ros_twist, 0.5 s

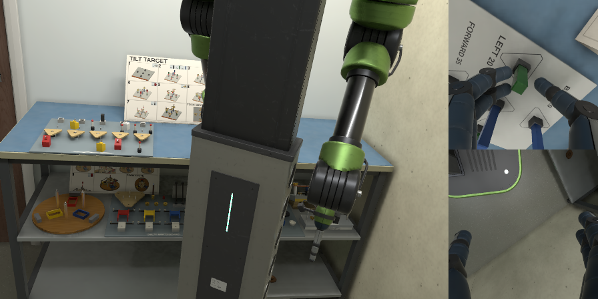R 129 -221 758, 20 0 -98, 98 0 20, 126, tips 0 -75 146, 12 74 147, -12 74 147. L 626 261 921, -1 -2 -100, 58 81 -2, 27, tips 0 22 145, 12 -22 147, -12 -21 146. Base. Camera -948 -214 1509, 86 28 -42, 36 -93 12

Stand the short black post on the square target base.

right_twist: {linear: {x: 0.000, y: 0.000, z: 0.000}, angular: {x: 0.00, y: 0.00, z: 0.00}}
right_gripper: {position: 0.126}
right_thumb: {thumb_x: 0.000, thumb_y: 0.000, thumb_z: 0.000}
right_index: {index_x: 0.000, index_y: 0.000, index_z: 0.000}
right_middle: {middle_x: 0.000, middle_y: 0.000, middle_z: 0.000}
left_twist: {linear: {x: -0.016, y: 0.020, z: 0.096}, angular: {x: 0.00, y: 0.00, z: 0.03}}
left_gripper: {position: 0.026}
left_thumb: {thumb_x: 0.000, thumb_y: 0.000, thumb_z: 0.000}
left_index: {index_x: 0.000, index_y: 0.000, index_z: 0.000}
left_middle: {middle_x: 0.000, middle_y: 0.000, middle_z: 0.000}
cmd_vel: {linear: {x: 0.000, y: 0.000}, angular: {z: 0.000}}
